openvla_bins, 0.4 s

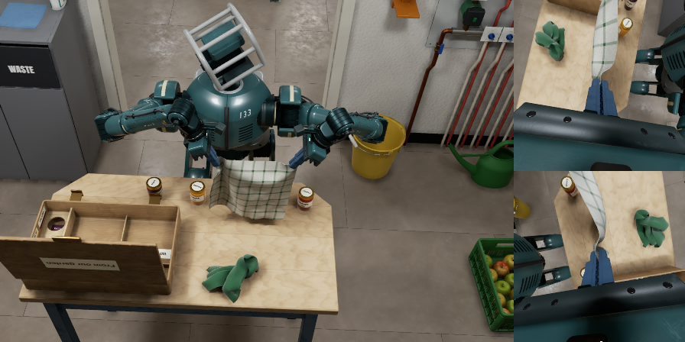R -122 -29 1715, 39 62 68, -3 75 -66, 2. L 109 -22 1718, -56 54 63, 3 -75 66, 2. Base. Camera 1586, 3 -66 -75

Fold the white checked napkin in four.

123 152 113 129 108 145 2 127 153 113 128 128 128 1 128 128 128
